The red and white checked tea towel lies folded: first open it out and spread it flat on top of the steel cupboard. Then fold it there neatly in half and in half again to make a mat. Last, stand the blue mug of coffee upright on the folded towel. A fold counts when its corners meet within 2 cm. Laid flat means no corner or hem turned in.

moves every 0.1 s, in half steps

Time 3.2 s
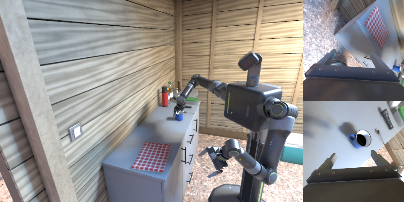C519 R558671643498580559575462554110e605594656 L565670448451579537477447582110e645677436

R514506557516552529500 L545484454493498498500
R515506562514550530500 L536488465496500498500
R516506566515550532500 L521492481497500500500
R518506567515550532500 L509498492
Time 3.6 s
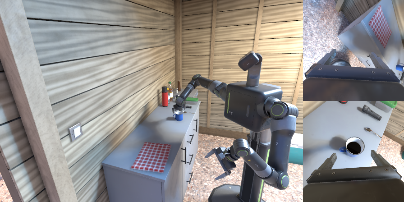C519 R561673658507573568598481510110e608595657 L573667440451580534476451584110e652674425

R518510573514548530500
R517508576514542528500
R518506567510530518500
R513504553507518510500
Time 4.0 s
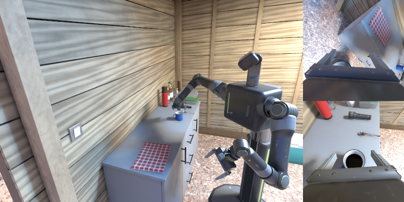C519 R564676674515568572598499481110e609594658 L573667440451581534476451584110e652674425

R509500527
R507496507
hold
R503498497500500500500
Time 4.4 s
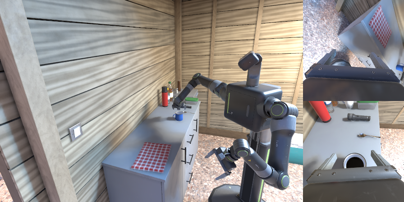C519 R565676677515568572598500480110e609592657 L573667440451581534476451584110e652674425

hold
hold
R503496500
hold
R504494499
